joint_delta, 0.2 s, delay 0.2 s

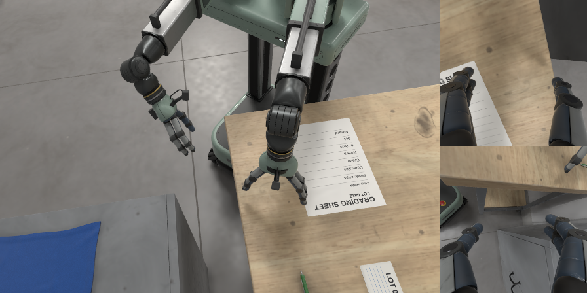R joints -13 88 161 36 -81 -37, 615 103 960, -1 60 -80, 70 57 42, 105, tips 0 -61 146, 12 61 147, -12 61 147. L joints 21 93 149 -1 -83 92, 618 399 965, 16 8 -98, 41 -91 -1, 126, tips 0 75 145, 12 -74 147, -12 -74 147. Torso joints 665. Camera 969 571 1770, -39 -39 -83, -61 79 -8

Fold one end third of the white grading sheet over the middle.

R458508484626522675501t500500500i500500500m500500500 L568501480491530512500
